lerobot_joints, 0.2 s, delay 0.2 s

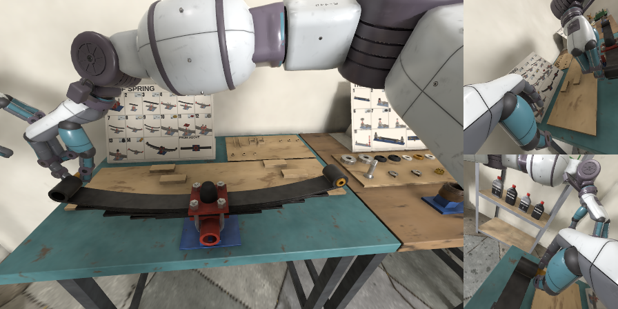R joints 150 8 -100 93 126 -44 -13, 605 312 153, -9 5 -99, 1 100 5, 5, tips 21 40 153, 24 75 155, 9 55 80. L joints -23 97 74 94 128 -62 -43, 711 493 186, 17 -20 -97, -63 73 -26, 57, tips 21 -19 153, 30 -97 155, 6 -96 155. Torso joints 270. Base. Head -4 31. Camera 271 -6 391, 85 -6 -52, -7 -100 0
{"right_j1.pos": 150.0, "right_j2.pos": 8.1, "right_j3.pos": -100.4, "right_j4.pos": 92.8, "right_j5.pos": 126.3, "right_j6.pos": -44.0, "right_j7.pos": -13.2, "right_grip.pos": 4, "right_thumb_x.pos": 21.1, "right_thumb_y.pos": 39.7, "right_thumb_z.pos": 153.4, "right_index_x.pos": 23.8, "right_index_y.pos": 75.1, "right_index_z.pos": 154.7, "right_middle_x.pos": 8.9, "right_middle_y.pos": 54.9, "right_middle_z.pos": 80.0, "left_j1.pos": -23.2, "left_j2.pos": 97.3, "left_j3.pos": 73.6, "left_j4.pos": 93.6, "left_j5.pos": 128.2, "left_j6.pos": -62.5, "left_j7.pos": -43.0, "left_grip.pos": 48, "left_thumb_x.pos": 21.3, "left_thumb_y.pos": -19.0, "left_thumb_z.pos": 152.9, "left_index_x.pos": 29.9, "left_index_y.pos": -96.7, "left_index_z.pos": 154.8, "left_middle_x.pos": 5.8, "left_middle_y.pos": -96.1, "left_middle_z.pos": 154.7, "t1.pos": 269.6, "forward.pos": 0.0, "left.pos": 0.0, "turn_left.pos": 0.0, "pan.pos": -4.0, "tilt.pos": 31.0}

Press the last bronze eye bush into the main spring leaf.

{"right_j1.pos": 149.1, "right_j2.pos": 7.9, "right_j3.pos": -100.0, "right_j4.pos": 91.3, "right_j5.pos": 126.3, "right_j6.pos": -45.0, "right_j7.pos": -14.2, "right_grip.pos": 0, "right_thumb_x.pos": 23.1, "right_thumb_y.pos": 52.1, "right_thumb_z.pos": 149.4, "right_index_x.pos": 25.7, "right_index_y.pos": 63.3, "right_index_z.pos": 151.0, "right_middle_x.pos": 8.9, "right_middle_y.pos": 55.8, "right_middle_z.pos": 78.1, "left_j1.pos": -23.2, "left_j2.pos": 97.3, "left_j3.pos": 73.6, "left_j4.pos": 93.6, "left_j5.pos": 128.2, "left_j6.pos": -62.5, "left_j7.pos": -43.0, "left_grip.pos": 48, "left_thumb_x.pos": 21.3, "left_thumb_y.pos": -19.3, "left_thumb_z.pos": 152.8, "left_index_x.pos": 29.8, "left_index_y.pos": -96.6, "left_index_z.pos": 154.8, "left_middle_x.pos": 5.8, "left_middle_y.pos": -96.0, "left_middle_z.pos": 154.7, "t1.pos": 269.5, "forward.pos": 0.0, "left.pos": 0.1, "turn_left.pos": 0.0, "pan.pos": -4.0, "tilt.pos": 31.0}
